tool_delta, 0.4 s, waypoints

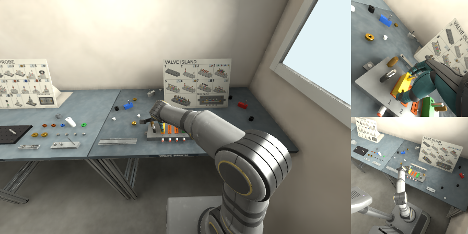R -65 488 445, 0 100 0, 0 0 100, 51, tips 13 6 105, 18 70 105, 4 70 105. Base. Camera 551, 0 69 72, 100 0 0

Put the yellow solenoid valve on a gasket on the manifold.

R500500507500500500485t501514499i500491499m500495499
